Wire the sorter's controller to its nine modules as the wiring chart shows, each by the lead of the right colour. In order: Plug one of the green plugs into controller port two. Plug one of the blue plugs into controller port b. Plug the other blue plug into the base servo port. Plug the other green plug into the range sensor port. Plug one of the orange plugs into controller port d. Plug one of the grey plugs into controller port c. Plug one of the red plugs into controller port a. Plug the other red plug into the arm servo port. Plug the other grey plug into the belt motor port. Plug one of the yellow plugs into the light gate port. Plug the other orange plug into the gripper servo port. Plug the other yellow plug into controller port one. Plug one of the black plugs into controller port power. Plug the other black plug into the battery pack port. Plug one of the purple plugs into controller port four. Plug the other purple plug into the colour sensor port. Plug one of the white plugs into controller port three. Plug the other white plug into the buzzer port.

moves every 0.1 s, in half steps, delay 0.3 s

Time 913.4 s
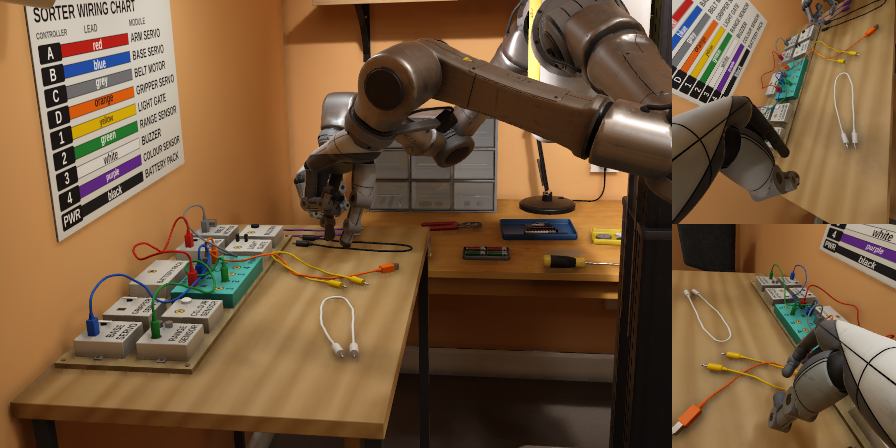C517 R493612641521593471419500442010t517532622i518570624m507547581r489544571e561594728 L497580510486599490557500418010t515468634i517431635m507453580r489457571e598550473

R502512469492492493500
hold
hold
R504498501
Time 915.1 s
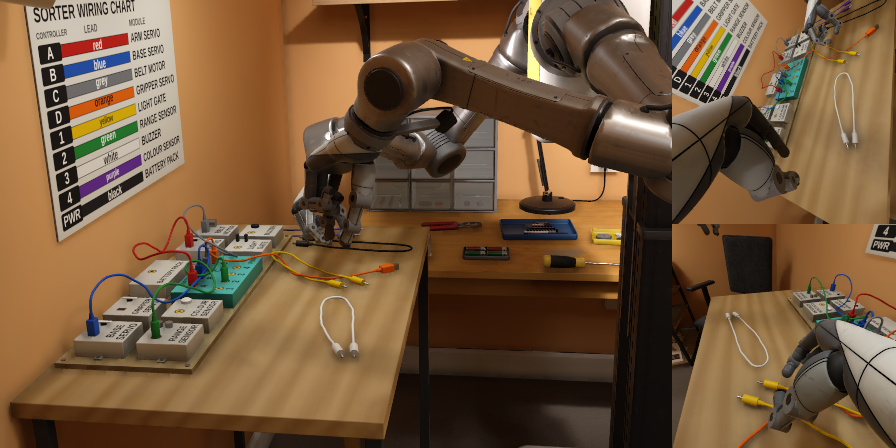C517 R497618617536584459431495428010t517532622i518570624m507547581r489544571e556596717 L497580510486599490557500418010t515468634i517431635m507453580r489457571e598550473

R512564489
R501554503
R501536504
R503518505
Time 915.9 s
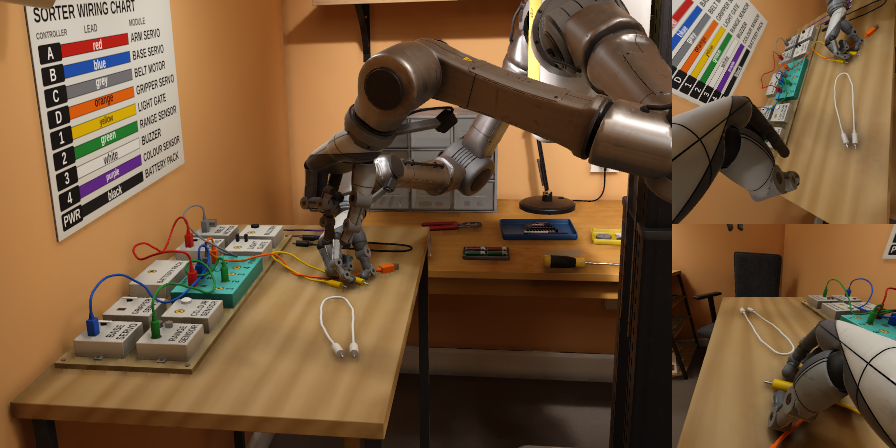C517 R505634609529583451433481428009t517533622i518570624m507547581r489544571e571606712 L497580510486599490557500418010t515468634i517431635m507453580r489457571e598550473

R506502506515500486500t499496501
R506502506517500487500t499496502e477494488
R504502506514500488500t499496502
R503502503509500492500t499496502
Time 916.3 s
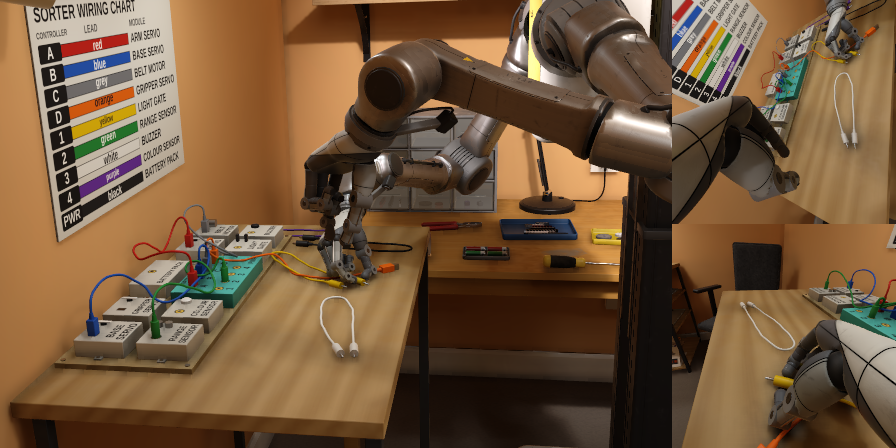C517 R506634610532583455432487428008t517534621i518570624m507547581r489544571e569606712 L497580510486599490557500418010t515468634i517431635m507453580r489457571e598550473

hold
Rt499495501
hold
hold
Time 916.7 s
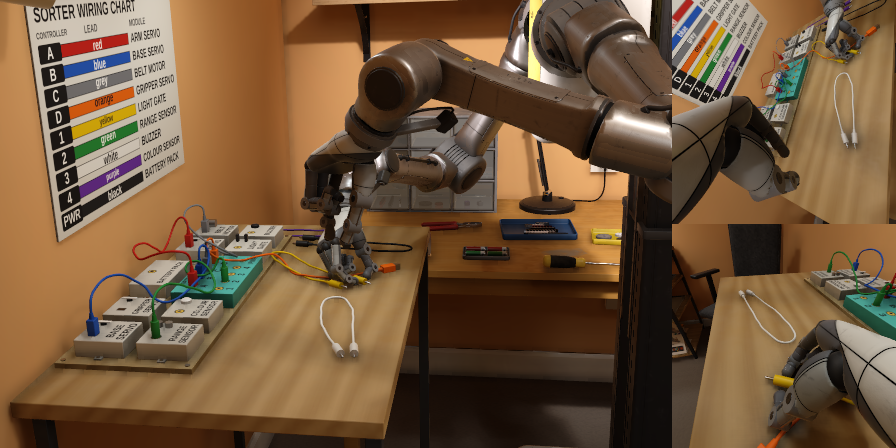C517 R506635611539584463432500427009t517533622i518570623m507547581r489544571e566604711 L497580510486599490557500418010t515468634i517431635m507453580r489457571e598550473

Ri499500500
Rt500501501i500498500
Rt500504500i500495500
hold
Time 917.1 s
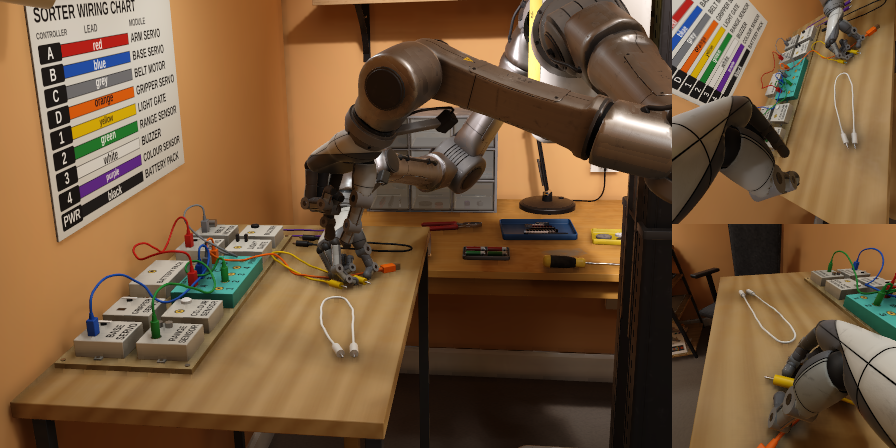C517 R506635611539584463432500427010t517532622i518570623m507547581r489544571e565604711 L497580510486599490557500418010t515468634i517431635m507453580r489457571e598550473

Rt501504500i501495500
Rt501504500i501495500
hold
Rt501504500i500498500
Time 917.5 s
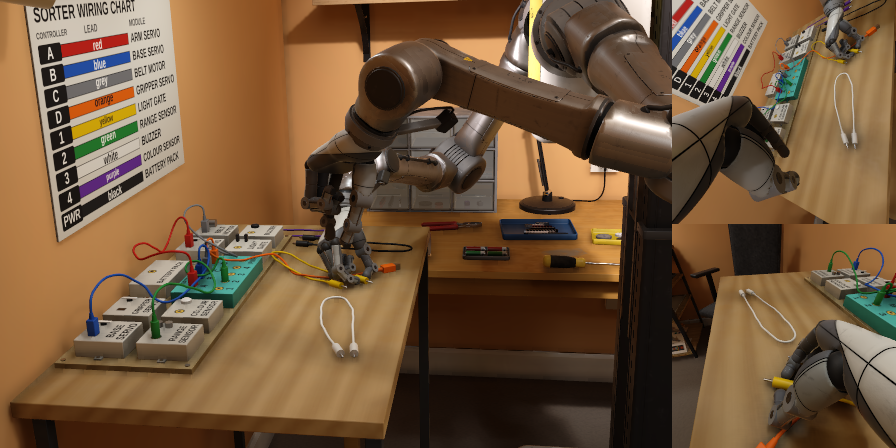C517 R506635611539584463432500427005t517535622i518566623m507547580r489544571e565604711 L497580510486599490557500418010t515468634i517431635m507453580r489457571e598550473

Rt500508497i501492496m500500499r500500499
Rt502519492i504481489m500500497r500500497
Rt503528486i506473481m500500496
R502496501t502524489i505477485m500500496r500500497
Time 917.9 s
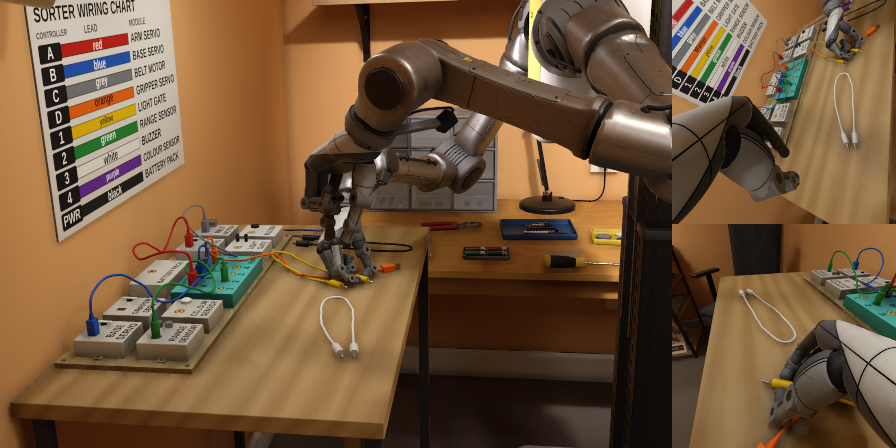C517 R506635611539584463432500427001t518538622i519563624m507547580r489544571e565604711 L497580510486599490557500418010t515468634i517431635m507453580r489457571e598550473

R502488501t502519492i504481489m500500497r500500497
R502478501t501514495i503486493m500500497r500500497
R502466501t501512496i502488494m500500497r500500497
R502458501t500512496m500500497r500501497
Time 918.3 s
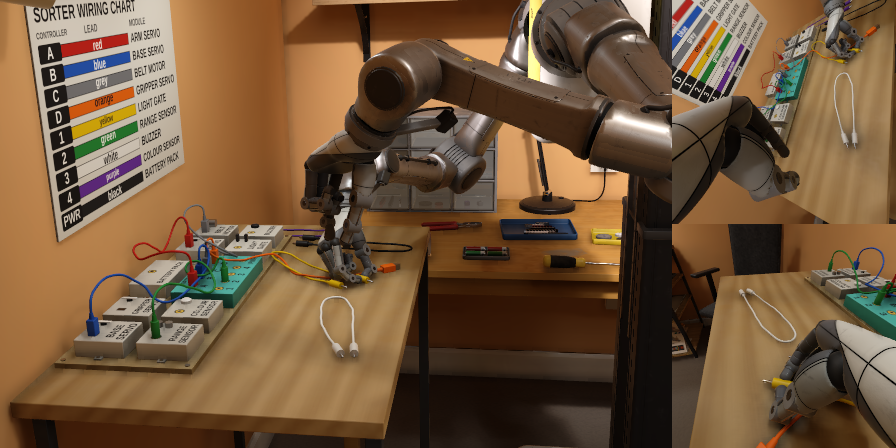C517 R507635611539584463432500427000t518539621i519561622m507547576r489544568e565604711 L497580510486599490557500418010t515468634i517431635m507453580r489457571e598550473

R502460501t501513496m500500497r500501497
R502468501t501513495m500500497r500501497
R501482503t501513495m500500497
R501492503t501513495m500501498r500501498
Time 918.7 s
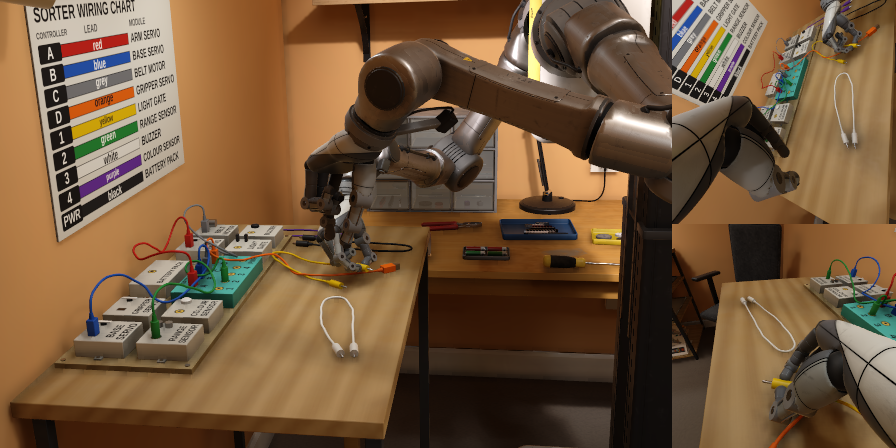C517 R507628611539584463432499427000t518539622i519561623m507547572r489544564e564603711 L497580510486599490557500418010t515468634i517431635m507453580r489457571e598550473

Rt501513495m500501498
Rt501513495m500501499r500501499
R501490503503500503500t501513495m500501499
R497470503510504509500t501513495
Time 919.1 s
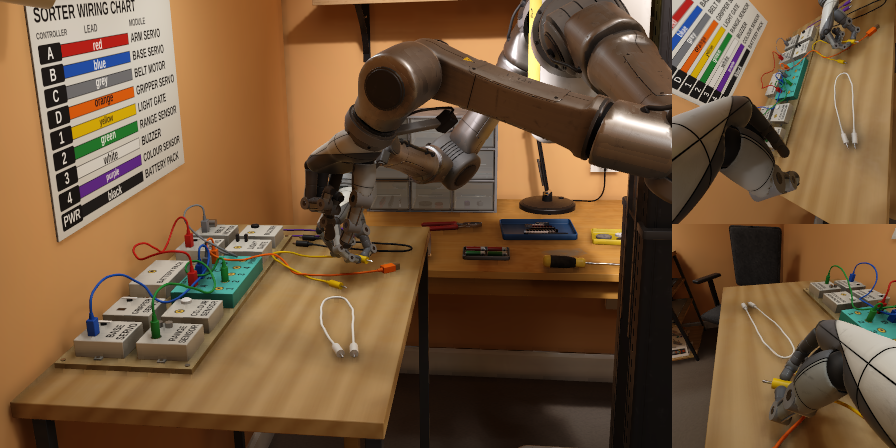C517 R506625611539584463432500427000t518539622i519561623m507547569r489545561e563602712 L497580510486599490557500418010t515468634i517431635m507453580r489457571e598550473

R492446506519510519500t501513495
R489426509527514528500t501516494i503485492
R482416511533516534500t502519492i504482490
R470418515535518535500t502522491i504480488
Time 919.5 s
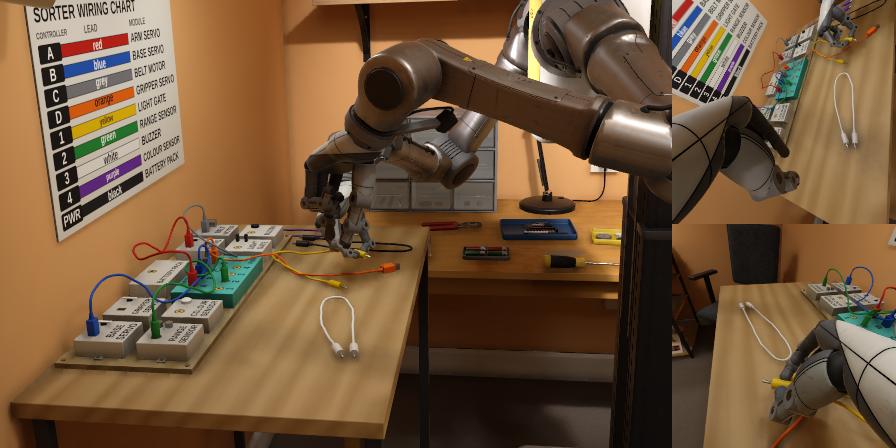C517 R506623612536586465431500428000t518539621i519561623m507549568r489546560e561602712 L497580510486599490557500418010t515468634i517431635m507453580r489457571e598550473

R455428523538518533500t502525489i505477486
R444448530538518531500t503527486i506475483
R434468535541520530500t503528486i506474482
R429484538543520531500t503528486
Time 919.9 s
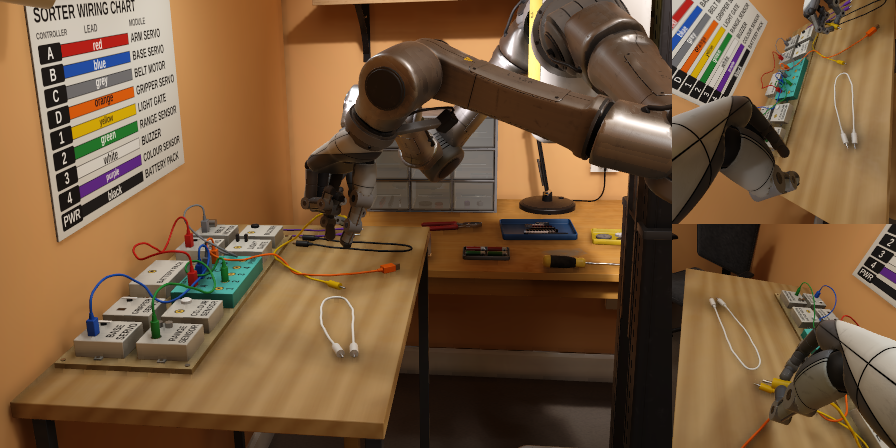C517 R499606615510598485422498437000t518539621i519561623m507549568r489546560e553597710 L497580510486599490557500418010t515468634i517431635m507453580r489457571e598550473

R426494539543518529500t503528486
R424500538544518527500t503528486
R424502538544520525500t503528486
R424502538544520525500t503528486
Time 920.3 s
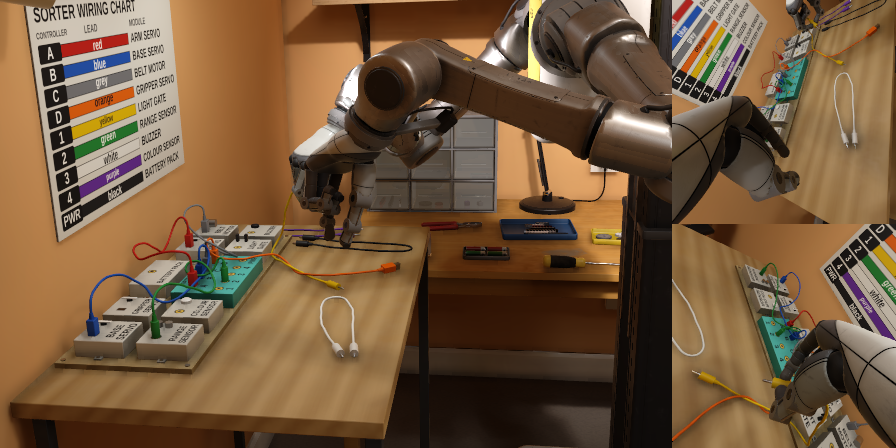C517 R484601623489599513415498448000t518540621i519561623m507549568r489546560e541588706 L497580510486599490557500418010t515468634i517431635m507453580r489457571e598550473

R422504538547520524500t503528486
R422506540548518522500t503528485
R422516540546518521500t503528485
R424532538542518518500t503528485e474470456
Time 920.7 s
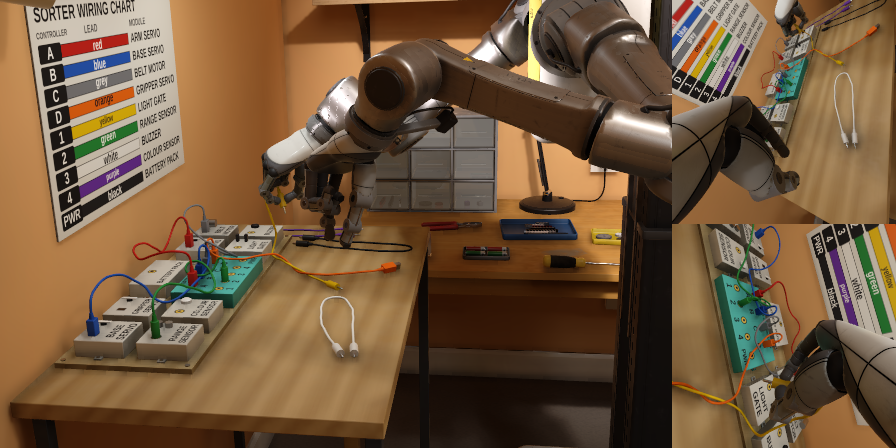C517 R468601632478587544409497460000t518540621i519561623m507549568r489546560e532580702 L497580510486599490557500418010t515468634i517431635m507453580r489457571e598550473

R434548533536514514500t503528486
R454560525526510511500t503528486
R471566518516506507500t503528486
R486558510509502505500t503528485
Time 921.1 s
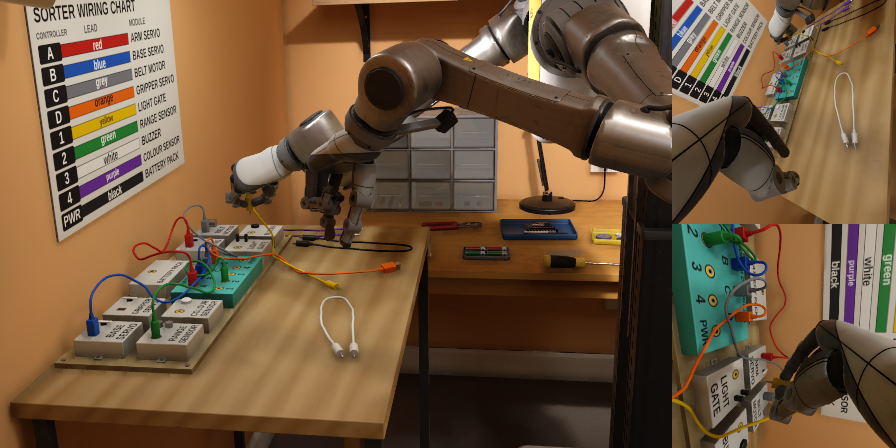C517 R452605641476566571404496471000t518540621i519561623m507549568r489546560e526573693 L497580510486599490557500418010t515468634i517431635m507453580r489457571e598550473

R494540506506500502500t503528485
R501520504504500501500t502528485
R501506503t502524488i505477485
Rt501519491i504481489m500501498r500501499
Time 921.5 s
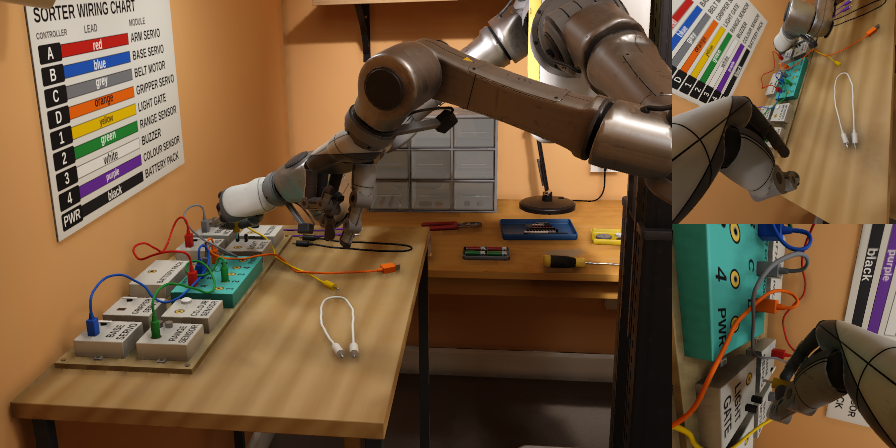C517 R446616644477556579403495475000t518540621i519561623m507549568r489546560e526574686 L497580510486599490557500418010t515468634i517431635m507453580r489457571e598550473

Rt500514494i503486493r500501498
Rt500512495i502488494m500500499r500501499
Rt500512495m500499501
Rt500513495r500500501
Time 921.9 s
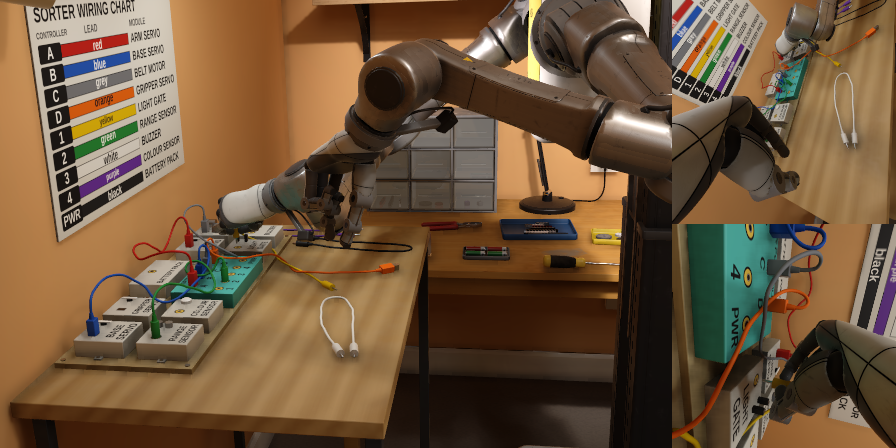C517 R446618644476555580403495475000t518539621i519561623m507549567r489547560e527575685 L497580510486599490557500418010t515468634i517431635m507453580r489457571e598550473

Rt500513495
Rt500513495
Rt500513495
Rt500513495
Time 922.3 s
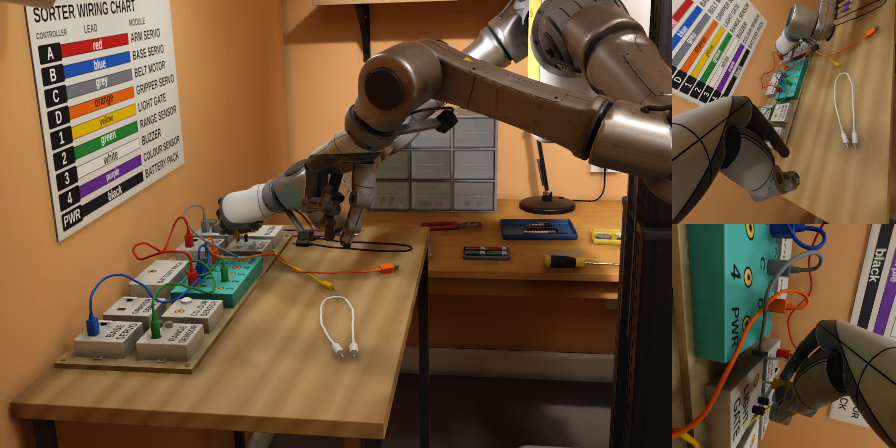C517 R446618644476555580403495475000t518539621i519561623m507549567r489547559e527575685 L497580510486599490557500418010t515468634i517431635m507453580r489457571e598550473

Rt500513495
R504500501499500502500t500513495
R504502501501500504500t500513495
R504506501503500505500t500513495
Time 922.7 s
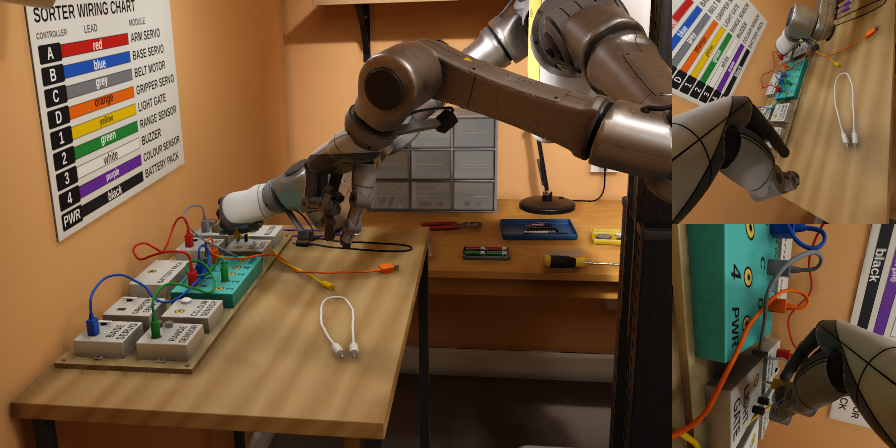C517 R446618644476555580403495475000t518539621i519561623m507549567r489547560e527575685 L497580510486599490557500418010t515468634i517431635m507453580r489457571e598550473

R504506501t500513495
R504506501t500513495
R502506501t500513495
R502508501t500513495
